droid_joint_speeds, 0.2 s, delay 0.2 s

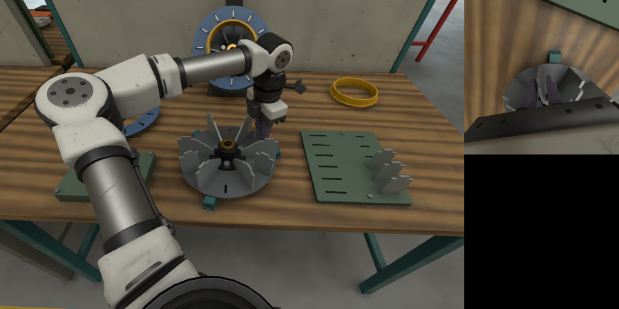R joints -26 107 88 102 73 88 1, 684 -223 71, 0 0 -100, -97 -22 0, 19. Torso joints 549. Base. Camera 247 -21 500, 66 -18 -73, -26 -97 0

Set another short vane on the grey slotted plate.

[0.00, 0.12, -0.15, -0.10, -0.15, 0.14, 0.05, 0.83, 0.000, 0.000, 0.000, 0.00]
